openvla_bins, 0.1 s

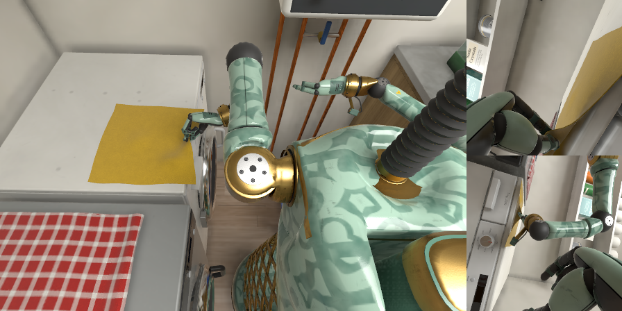R 207 -207 734, -64 -31 70, -77 20 -61, 28, tips 13 11 104, 13 68 106, 5 37 62. L -134 -49 707, -57 74 36, 78 36 51, 0, tips 12 -32 105, 14 -42 105, 6 -37 57. Camera 1439, 2 -56 -83

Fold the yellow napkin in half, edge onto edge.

128 128 128 128 128 128 91 128 128 128 128 128 128 128 128 128 125 127 126 128 139 120 0 128 128 128 128 128 128 128 128 127
